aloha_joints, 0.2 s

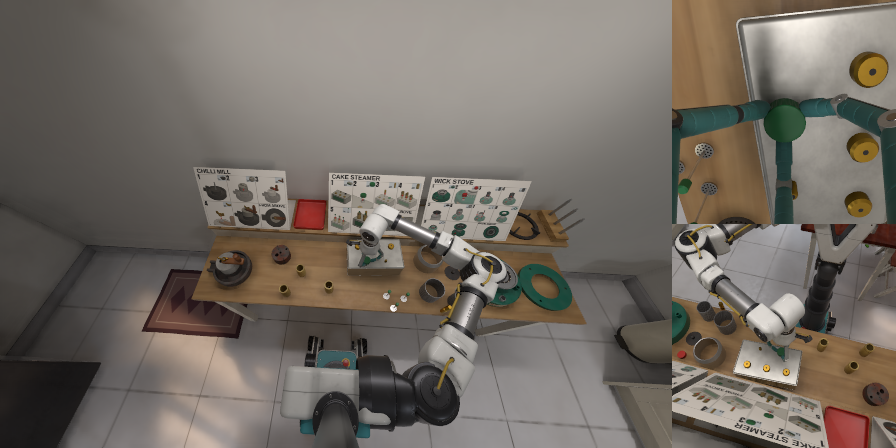R joints 85 42 -87 103 -98 91 -87, 490 -118 121, 3 -3 -100, 84 -53 4, 29, tips 0 -20 198, 18 11 199, -19 11 199. Torso joints 366. Base. Camera 72 -3 1078, 54 3 -84, 5 -100 0
[1.479, 0.725, -1.510, 1.794, -1.712, 1.586, -1.512, 0.16, 0.000, -0.020, 0.198, 0.018, 0.011, 0.199, -0.019, 0.011, 0.199, 0.366, 0.000, 0.000, 0.000]

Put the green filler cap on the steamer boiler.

[1.468, 0.722, -1.502, 1.787, -1.715, 1.597, -1.291, 0.08, -0.001, 0.003, 0.190, -0.018, -0.006, 0.183, 0.018, -0.011, 0.180, 0.366, 0.000, 0.000, 0.000]
